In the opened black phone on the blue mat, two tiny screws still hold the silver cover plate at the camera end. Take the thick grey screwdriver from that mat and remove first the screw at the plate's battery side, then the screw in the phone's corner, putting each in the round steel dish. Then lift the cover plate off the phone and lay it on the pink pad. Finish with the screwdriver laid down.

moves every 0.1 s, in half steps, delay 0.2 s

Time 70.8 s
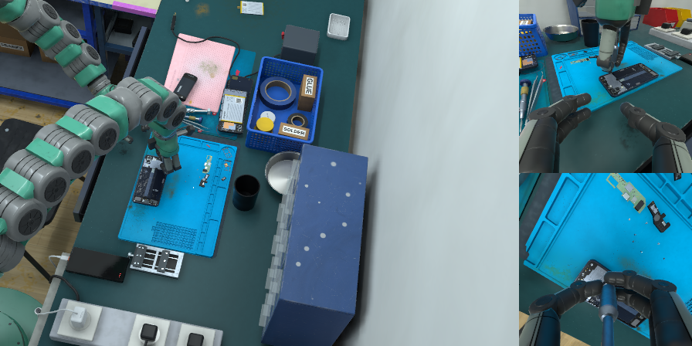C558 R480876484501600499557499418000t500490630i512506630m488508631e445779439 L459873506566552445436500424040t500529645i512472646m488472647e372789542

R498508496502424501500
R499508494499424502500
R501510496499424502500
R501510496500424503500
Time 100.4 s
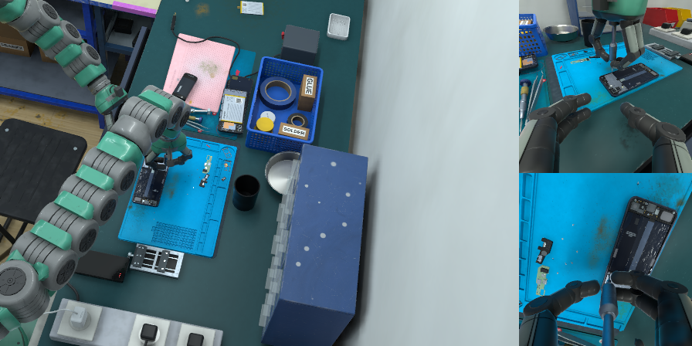C558 R483876482500600499400500495013t500484629i512515630m488515630e454798428 L459873506566551445436500424040t500529645i512472646m488472647e372789542

R500502497501574498500
R500502497501574498500
R500500497498574499500
R498500499498574499500
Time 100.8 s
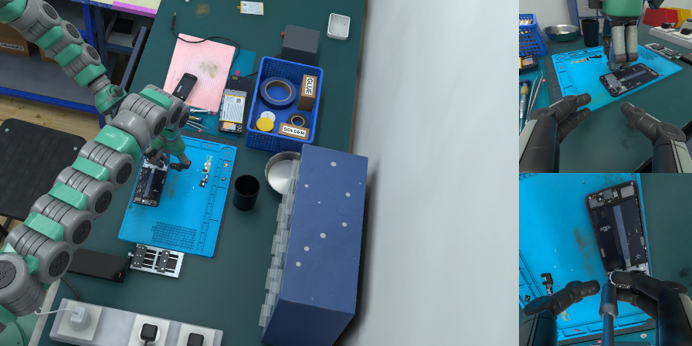C558 R482876482500600499412500548013t500484629i512515630m488515630e453792428 L459873506566551445436500424040t500529645i512472646m488472647e372789542

R497502497498574499500
R498500499500574497500
R497502500500574497500
R497502500498574499500
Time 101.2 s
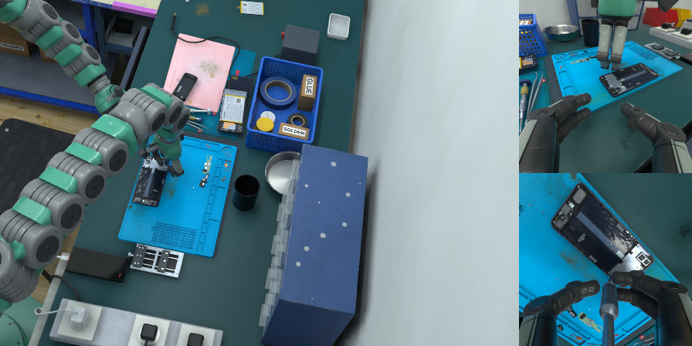C558 R482876481500600499451501587013t500484629i512515630m488515630e449785432 L459873506566551445436500424040t500529645i512472646m488472647e372789542

R497502500498574499500
R497502500500572497500
R496504499498572499500
R497504500498574499500
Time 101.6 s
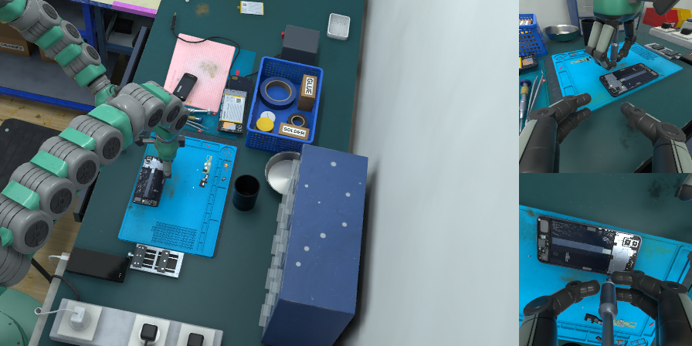C558 R481876481500600499497501600013t500484629i512515630m488515630e448781435 L459873506566551445436500424040t500529645i512472646m488472647e372789542

R497504503500574497500
R499502502500574497500
R497504503498574499500
R499504502498574499500
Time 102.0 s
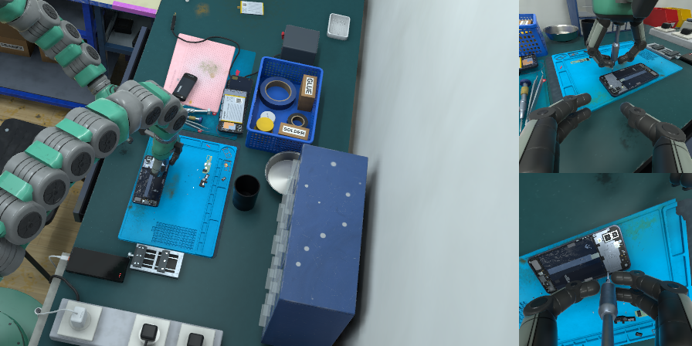C558 R481876481500600499550501587013t500484629i512515630m488515630e446778437 L459873506566551445436500424040t500529645i512472646m488472647e372789542

R497506503498574499500
R500506503498574499500
R500504503500572500500
R499506504500574500500
